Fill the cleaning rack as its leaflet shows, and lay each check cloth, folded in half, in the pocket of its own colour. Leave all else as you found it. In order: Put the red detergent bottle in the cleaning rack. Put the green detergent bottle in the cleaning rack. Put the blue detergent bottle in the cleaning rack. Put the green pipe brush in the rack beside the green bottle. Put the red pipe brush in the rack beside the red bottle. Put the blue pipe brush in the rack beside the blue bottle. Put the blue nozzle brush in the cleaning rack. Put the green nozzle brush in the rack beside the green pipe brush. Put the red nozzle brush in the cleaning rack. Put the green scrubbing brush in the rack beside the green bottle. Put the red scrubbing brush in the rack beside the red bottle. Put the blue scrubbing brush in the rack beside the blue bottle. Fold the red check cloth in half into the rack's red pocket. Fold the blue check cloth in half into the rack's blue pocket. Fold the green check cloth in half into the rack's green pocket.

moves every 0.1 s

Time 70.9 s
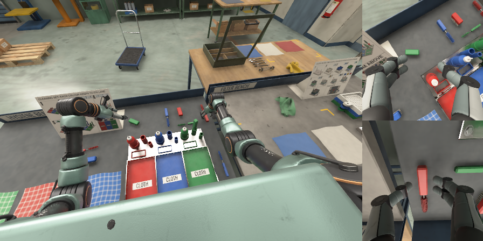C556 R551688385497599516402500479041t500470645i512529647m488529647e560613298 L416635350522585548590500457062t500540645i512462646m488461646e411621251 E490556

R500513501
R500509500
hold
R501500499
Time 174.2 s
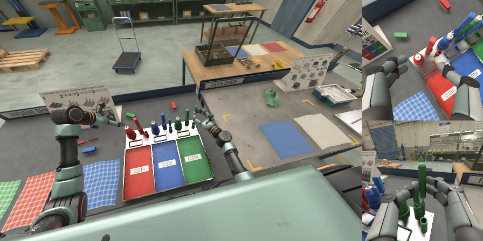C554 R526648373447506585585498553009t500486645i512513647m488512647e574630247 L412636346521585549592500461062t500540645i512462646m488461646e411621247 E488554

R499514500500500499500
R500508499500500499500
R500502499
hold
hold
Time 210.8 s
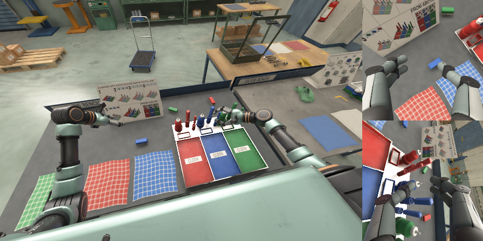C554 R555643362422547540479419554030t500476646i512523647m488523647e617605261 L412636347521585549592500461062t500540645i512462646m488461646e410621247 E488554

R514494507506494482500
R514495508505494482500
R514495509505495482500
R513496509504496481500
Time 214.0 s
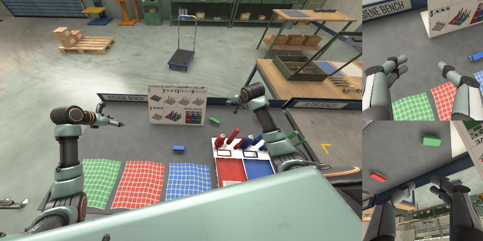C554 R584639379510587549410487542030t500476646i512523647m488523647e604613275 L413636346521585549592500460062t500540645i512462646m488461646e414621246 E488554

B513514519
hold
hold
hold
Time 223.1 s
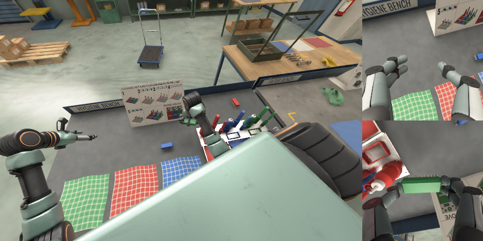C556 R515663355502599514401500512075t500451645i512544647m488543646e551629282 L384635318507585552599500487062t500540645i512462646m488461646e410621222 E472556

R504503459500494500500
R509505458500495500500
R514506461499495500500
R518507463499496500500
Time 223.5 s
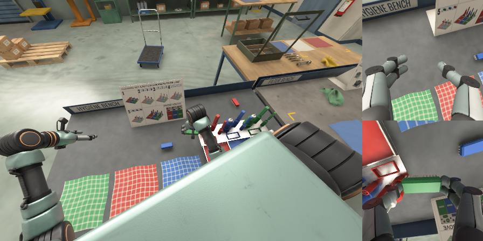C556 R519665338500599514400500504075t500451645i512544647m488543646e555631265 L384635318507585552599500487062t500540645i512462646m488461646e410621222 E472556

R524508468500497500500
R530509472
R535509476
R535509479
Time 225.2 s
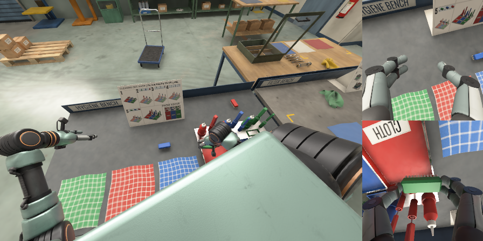C556 R543672320501599514400500503075t500451645i512544647m488543646e596617252 L385636318507585553599500487062t500540645i512462646m488461646e410621223 E472556

B484461511
B482455513
B480449515
B478444516
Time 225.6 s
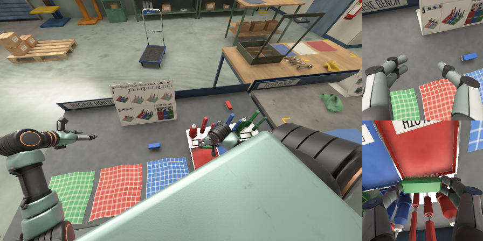C556 R543672320500599514400500503075t500451645i512544647m488543646e593617252 L384635318507585552599500487062t500540645i512462646m488461646e407621223 E472556

B476440517
B475437518
B474434519
B474434519
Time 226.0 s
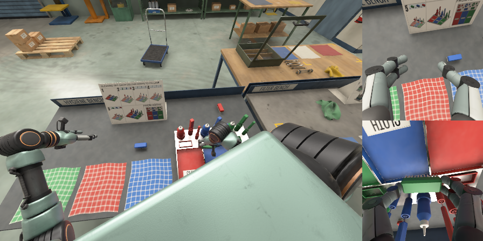C556 R542672320500599514400500503075t500451645i512544647m488543646e592617252 L384635318506585552599500487062t500540645i512462646m488461646e406621223 E472556

B474433519
B474434519
B475436518
B476440517
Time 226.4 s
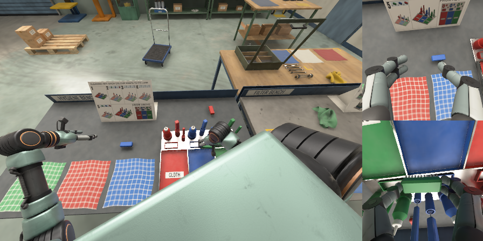C556 R542672320500599514400500503075t500451645i512544647m488543646e592617252 L384635318506585552599500487062t500540645i512462646m488461646e406621223 E472556

B478445516
B480450515
B482455513
B485462511
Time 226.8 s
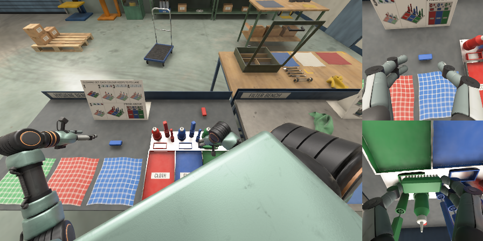C556 R542672320500599514400500503075t500451645i512544647m488543646e595617253 L384635318506585552599500487062t500540645i512462646m488461646e409621223 E472556

B488469509
B490476507
B494485504
B497493502
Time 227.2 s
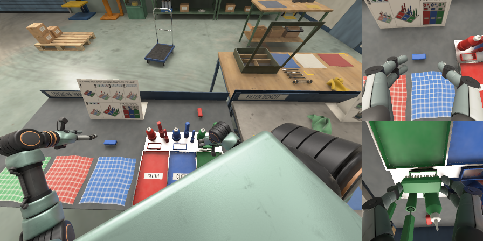C556 R542672320500599514400499503075t500451645i512544647m488543646e593617253 L383635318506585552599501487062t500540645i512462646m488461646e408621222 E472556

hold
hold
hold
hold
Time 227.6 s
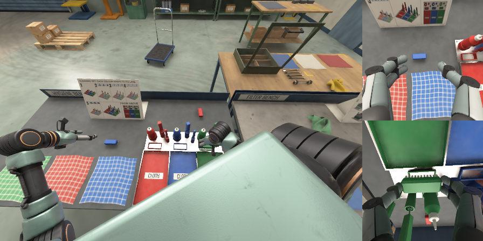C556 R543672320500599514400500503075t500451645i512544647m488543646e596617253 L384636318507585552599500487062t500540645i512462646m488461646e411621223 E472556

hold
hold
hold
hold
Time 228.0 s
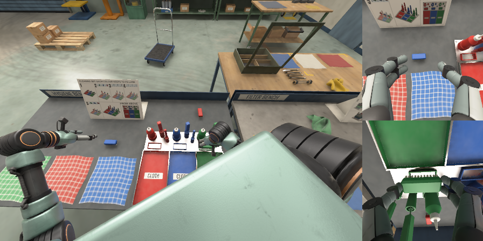C556 R542672320500599514400500503075t500451645i512544647m488543646e595617253 L384635318506585552599500487062t500540645i512462646m488461646e410621223 E472556

E499500
E488500
E468500
E452500
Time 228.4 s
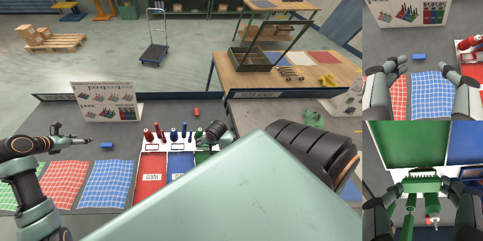C556 R536672323499599514400500496075t500451645i512544647m488543646e594617259 L378635310503585553600500494062t500540645i512462646m488461646e411621216 E468556

E452500
hold
hold
hold
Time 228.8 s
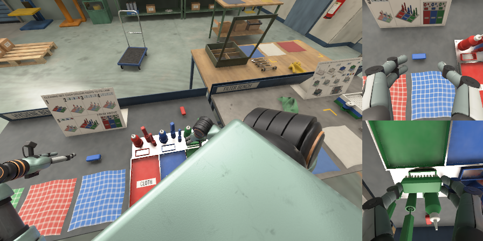C556 R524672327497599514402500482075t500451645i512544647m488543646e589617272 L369635292495585553600500508062t500540645i512462646m488461646e414621204 E460556

hold
hold
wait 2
R499505504
R498512510
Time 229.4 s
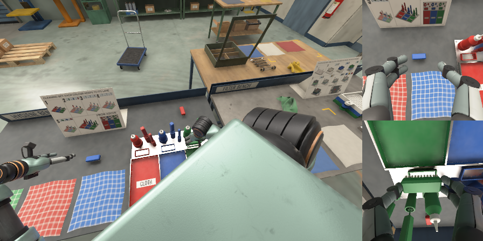C556 R523674328497599514402500482075t500451645i512544647m488543646e588618272 L369635292495585553600500508062t500540645i512462646m488461646e414621204 E460556

R498515512
R497516511500499500500
R498517506
R499517503
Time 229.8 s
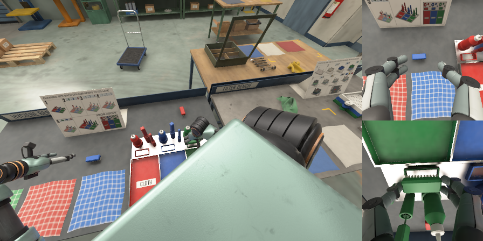C556 R522682332497599513402500481075t500451645i512544647m488543646e584620273 L369635292495585553600500508062t500540645i512462646m488461646e414621203 E460556

R501510500
hold
hold
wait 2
R501501499
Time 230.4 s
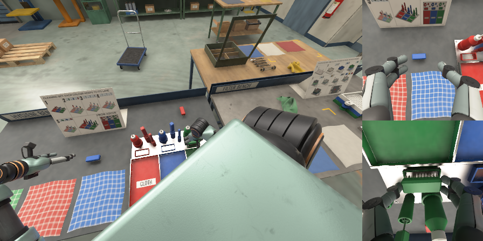C556 R522683333497599513402500481075t500451645i512544647m488543646e583621272 L369635292495585553600500508062t500540645i512462646m488461646e414621203 E460556

R501502500
R500504500
R500504500
R500505499
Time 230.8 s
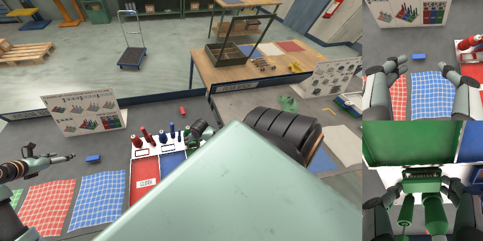C556 R522685333497599513402500481075t500451645i512544647m488543646e582621272 L369635292495585553600500508062t500540645i512462646m488461646e414621204 E460556

R500505499
R501505499
R501504499
R501504499
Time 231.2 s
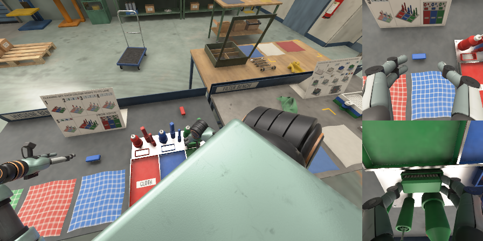C556 R522687333497599513402500481075t500451645i512544647m488543646e582622271 L369635292495585553600500508062t500540645i512462646m488461646e414621204 E460556

R500503499
R500503499
R501504499
R501499499
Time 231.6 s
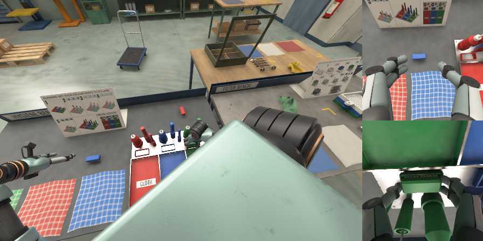C556 R522689333497599514402500481075t500451645i512543646m488543646e581622271 L369635292495585553600500508062t500540645i512462646m488461646e414621204 E460556

Ri500493499m500489500
hold
hold
hold
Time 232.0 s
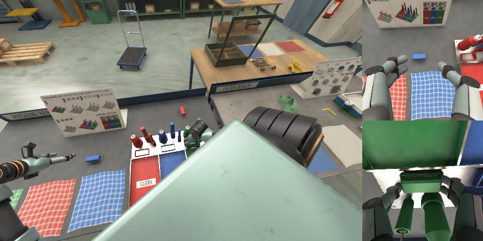C556 R522688333497599513402500481075t500451645i512544646m488543647e581622270 L369635292495585553600500508062t500540645i512462646m488461646e414621203 E460556

hold
Rt500508500i500495500m500493500
Rt500501500i500499500m500499500
Rt500499500i500501500m500501500
Rt500498500i500503500m500502500
Rt500497500i500504500m500504500
Rt500495500i500507500m500508500
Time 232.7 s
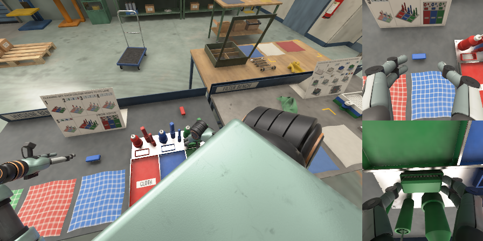C556 R522688333497599513402500481082t500448645i512547646m488547647e581622271 L369635292495585553600500508062t500540645i512462646m488461646e414621204 E460556

Rt500497500m500506500
Rt500499500
Rt500501500
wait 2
R501499500
hold
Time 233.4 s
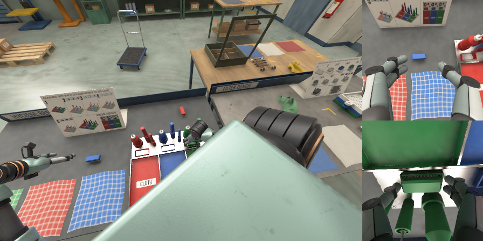C556 R522688333497599514402500481088t500446645i512552646m488551647e581622271 L369635292495585553600500508062t500540645i512462646m488461646e414621204 E460556

hold
R500489498
R500478497
R501473496
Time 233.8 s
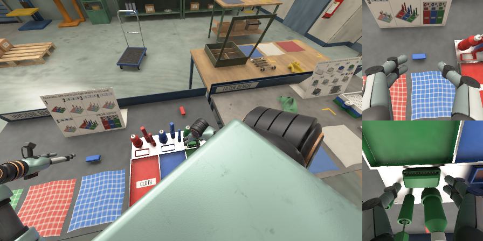C556 R522684332497599514402500481088t500446645i512552646m488551647e583621272 L369635292495585553600500508062t500540645i512462646m488461646e414621203 E460556

R501475497
R501484498
hold
hold
hold
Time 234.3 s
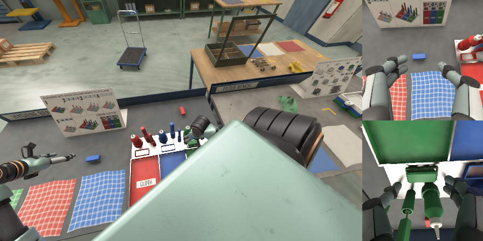C556 R522677332497599514402500481088t500446645i512552646m488551647e586619274 L369635292495585553600500508062t500540645i512462646m488461646e414621203 E460556

hold
R500492499502501500500t500505501i500495501m500497500
R498484500504502501500t500513501i500487501m500489500
R497476500505503501500t500512500i500487500m500489500
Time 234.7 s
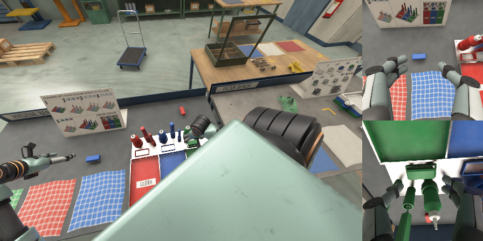C556 R521673332497598517401500483073t500454646i512544647m488545647e586619273 L369635292495585553600500508062t500540645i512462646m488461646e414621203 E460556

R496471500507504501500i500488500m500489500
R496467501508505501500t500504500i500488500m500488500
R494465504509505501500t500503500i500488500m500488500
R492468512509506500500t500510500i500488500m500488500
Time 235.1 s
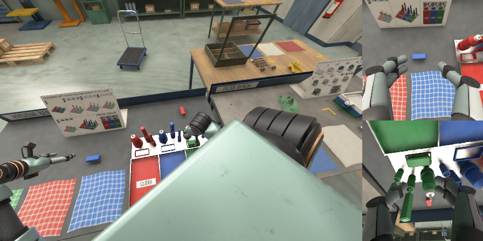C556 R519661333497596527401500489056t500460646i512532647m488533647e584620272 L369635292495585553600500508062t500540645i512462646m488461646e414621204 E460556

R491472519509507500500t500512500i500487500m500487500
R490477524509507501500t500512500i500495500m500489500
R489480528509507501500t500512500i500494500m500494500
R490484531507508501500t500502499i500497499m500498499
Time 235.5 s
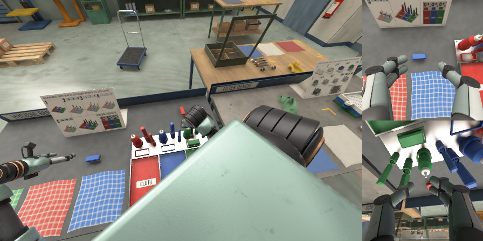C556 R515650343499592540400500499030t500474646i512522647m488521647e574625274 L369635292495585553600500508062t500540645i512462646m488461646e414621204 E460556

R491488532505509502500t500505498i500493498m500495498
R494492531504511503500t500501500i500499500m500499500
R495495528502512505500t500506499i500498499m500497499
R496498526500512506500t500508498i500496499m500495499
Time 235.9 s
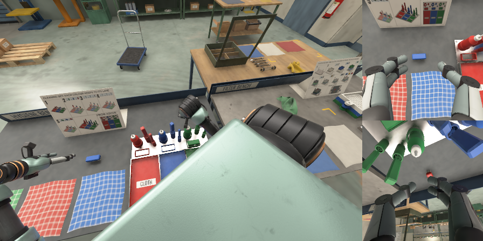C556 R511647358502590544402494517021t500479644i512518646m488518646e568627286 L369635292495585553600500508062t500540645i512462646m488461646e414621203 E460556

R497499524500511506500t500501501i500501501m500501501
R498499523500511505500t500500501i500500501m500500501
R497499523499512506500t500498502i500503501m500503501
R497500523499512506500
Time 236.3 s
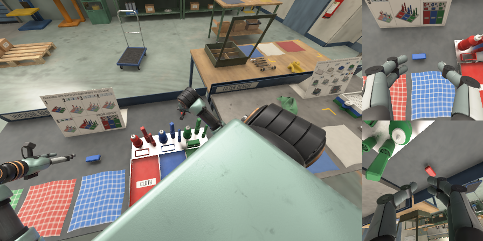C556 R510647368502590543407486534020t500480645i512518646m488518647e566625297 L369635292495585553600500508062t500540645i512462646m488461646e414621203 E460556

R497500522500511505500
R497499520500510505500
R498499517500508504500
R499499512500506503500
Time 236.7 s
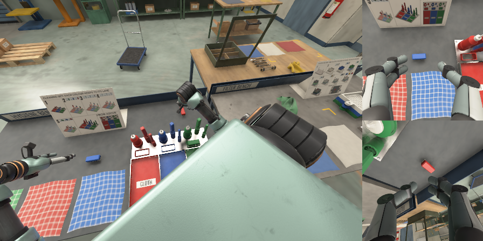C556 R508647377502591542413481546022t500480646i512519647m488519647e564623303 L369635291495585553600500508062t500540645i512462646m488461646e414621203 E460556

R499499508500504503500
hold
R501499500500501500500
hold
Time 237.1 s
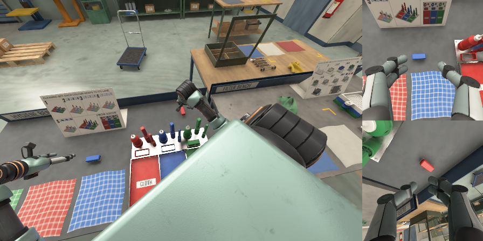C556 R508647378502591541415480549022t500480646i512519647m488519647e563622305 L369635291495585553600500508062t500540645i512462646m488461646e414621203 E460556

hold
R500501502499502501500t500496500i500504500m500504500
R499503505498505501500t500488500i500512500m500512500
R499506509497509501500t500480500i500520500m500520500
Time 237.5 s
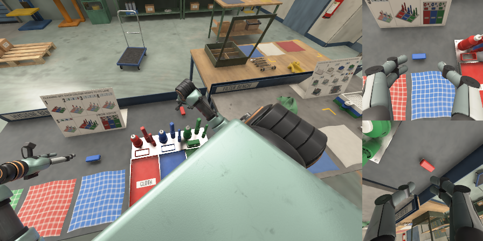C556 R508648380503592539418480553036t500473646i512526647m488526647e562622306 L369635292495585553600500508062t500540645i512462646m488461646e414621203 E460556

R498508511496511501500t500475500i500525500m500525500
R498509513495513501500t500475500i500526500m500526500
R498510513495513501500t500483499
R498510514495514502500
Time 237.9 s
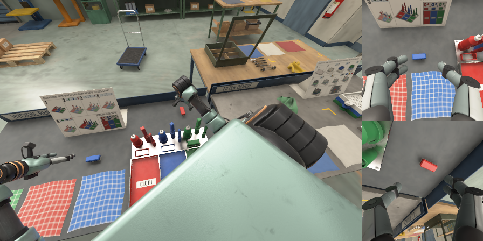C556 R507653386509595531430484569090t500446646i512553647m488553647e554622310 L369635291495585553600500508062t500540645i512462646m488461646e414621203 E460556

R498510514495514502500
R498510514495514502500
R498510514495514502500t500499500
R498510514495514502500
